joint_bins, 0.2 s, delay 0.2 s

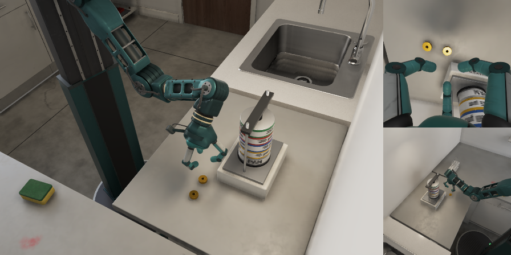R joints -12 32 81 -43 -110 -96, 548 30 113, 5 1 -100, -6 100 0, 47, tips 0 -32 136, 27 16 137, -27 16 137. Torso joints 817. Base. Camera 1064 -404 932, -56 43 -71, 66 74 -7

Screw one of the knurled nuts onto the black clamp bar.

127 132 98 134 138 153 81 128 128 128 128 128 128 128 128 128 128 128 128 128
